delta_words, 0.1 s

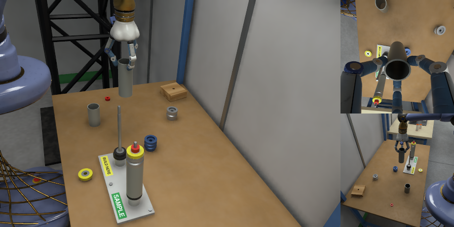R -115 442 897, 0 100 1, 100 0 5, 43, tips 0 -30 146, 26 15 146, -25 15 146. Base. Camera 791, 5 58 81, 100 -9 0

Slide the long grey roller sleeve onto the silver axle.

R up 24 near 51 tipaway 0 close 15t500517494i480487491m520489491 B500500500
